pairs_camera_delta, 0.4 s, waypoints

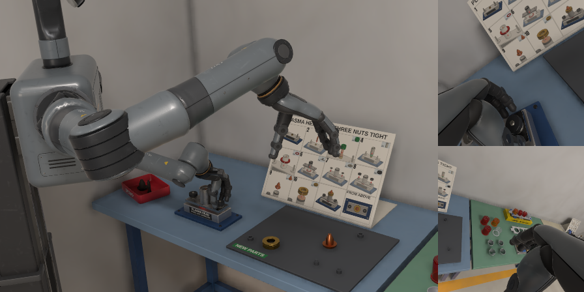R 170 7 1114, 7 93 35, 98 -12 13, 96, tips 17 -13 122, 29 106 123, 6 107 125, -18 107 121. L 3 178 1753, 6 93 36, -49 34 -80, 40, tips 17 -18 123, 26 -75 124, 6 -75 125, -13 -40 67. Camera 853, -7 -93 -35

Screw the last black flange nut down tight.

R: position x=+1 y=+1 z=+0 rotation rx=+0.0 ry=-0.1 rz=+0.0 | L: position x=+0 y=+0 z=+0 rotation rx=+0.0 ry=-0.1 rz=-0.1 grip=-32 thumb thumb_x=+0 thumb_y=-11 thumb_z=+0 index index_x=-1 index_y=+9 index_z=+0 middle middle_x=+0 middle_y=+11 middle_z=+0 ring ring_x=+0 ring_y=+0 ring_z=-1
